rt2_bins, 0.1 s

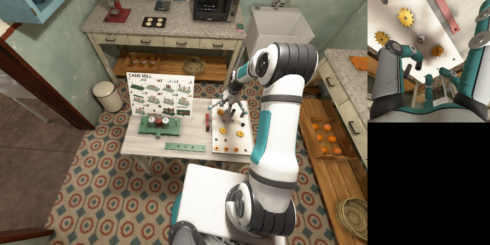R 623 51 119, -1 0 -100, 100 6 -1, 47, tips 0 -31 133, 112 -36 129, 18 26 132, -18 26 133, -111 -36 131. Base. Camera 8 201 926, 49 10 -87, 20 -98 0

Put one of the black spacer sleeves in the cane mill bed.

0 133 116 120 128 127 127 179 128 128 128 128 128 128 128 128 128 128 128 128 128 128 128 128 128 128
